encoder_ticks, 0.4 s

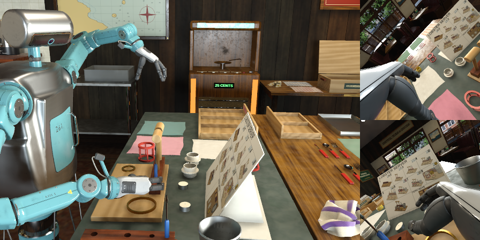R joints 3 52 -26 124 6 -17 118, 464 -163 114, 35 89 -29, 93 -36 2, 36, tips 15 21 124, 21 72 125, 4 73 125. L joints 12 112 19 120 105 -66 29, 411 349 353, 0 0 -100, -99 15 0, 96, tips 15 12 123, 21 -106 124, 4 -106 125. Torso joints 328. Base. Camera 567 -1133 601, -1 96 -28, 100 2 1
2084,2643,1757,3455,2113,1853,3389,36,15,21,124,21,72,125,4,73,125,2187,3320,2263,3415,3238,1294,2379,96,15,12,123,21,-106,124,4,-106,125,328,0,0,2048

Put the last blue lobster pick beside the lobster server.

1922,2526,1929,3511,1971,1755,3438,36,15,21,124,21,72,125,4,73,125,2186,3321,2264,3415,3238,1294,2379,96,15,12,123,21,-106,124,4,-106,125,328,0,0,2048
